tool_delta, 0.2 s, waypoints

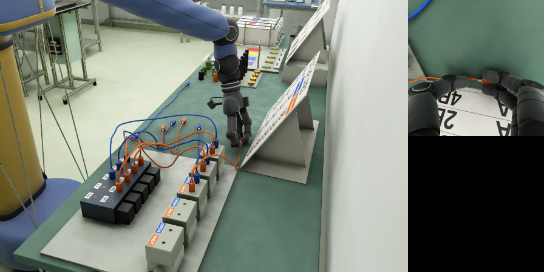R 132 611 1035, 21 95 -25, 36 16 92, 24, tips 0 -24 159, 15 22 160, -15 22 160. Camera 622, 1 49 87, 100 -2 0

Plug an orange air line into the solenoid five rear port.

R517498496500500500501t500499501i500501501m500500501
